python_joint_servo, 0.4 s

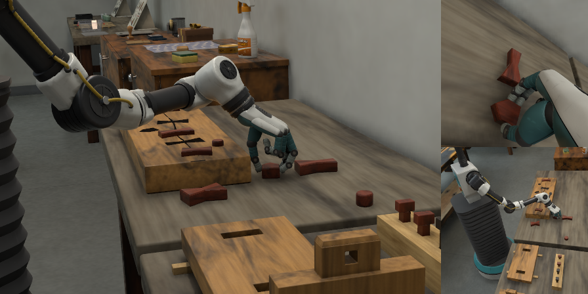R joints 28 14 63 -19 -71 60, 545 -442 25, 0 0 -100, 48 -88 0, 34, tips 15 21 124, 23 70 126, 6 70 125, -10 40 63, -21 39 56. Torso joints 375. Base. Camera -753 -1164 443, 81 53 -24, 54 -84 -5
arm.servo_j([0.490, 0.249, 1.107, -0.333, -1.238, 1.053])
arm.gripper.move(0.034)
arm.move_thumb(0.015, 0.021, 0.124)
arm.move_index(0.023, 0.070, 0.126)
arm.move_middle(0.006, 0.070, 0.125)
arm.move_ring(-0.010, 0.040, 0.063)
arm.move_little(-0.021, 0.039, 0.056)
torso.move(0.375)
base.move(0.000, 0.000, 0.000)

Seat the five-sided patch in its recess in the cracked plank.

arm.servo_j([0.495, 0.260, 1.204, -0.313, -1.321, 0.999])
arm.gripper.move(0.020)
arm.move_thumb(0.015, 0.030, 0.123)
arm.move_index(0.023, 0.066, 0.125)
arm.move_middle(0.006, 0.065, 0.124)
arm.move_ring(-0.010, 0.040, 0.059)
arm.move_little(-0.021, 0.040, 0.054)
